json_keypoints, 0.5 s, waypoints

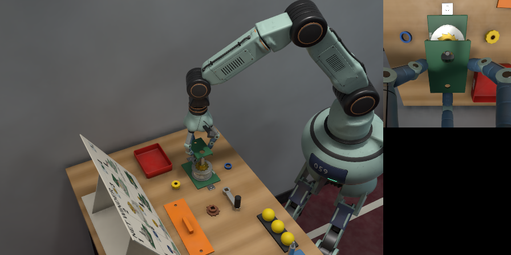R 372 -340 117, 0 1 -100, 60 -80 -1, 63, tips 0 -39 146, 35 21 147, -32 20 146. Base. Camera 1207 342 1118, -58 -49 -65, -65 76 0
{"arm": {"points": [372.0, -340.8, 237.4, 347.3, -306.9, 117.6, 396.8, -373.0, 117.2], "thumb": [0.0, -39.3, 146.3], "index": [35.2, 20.8, 146.5], "middle": [-32.1, 19.6, 145.8]}, "base": [0.0, 0.0, 0.000]}

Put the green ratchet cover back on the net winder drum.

{"arm": {"points": [371.8, -340.3, 225.3, 351.7, -312.3, 105.5, 392.0, -366.6, 105.2], "thumb": [0.0, -33.3, 144.9], "index": [27.6, 15.5, 144.8], "middle": [-28.1, 16.6, 144.8]}}
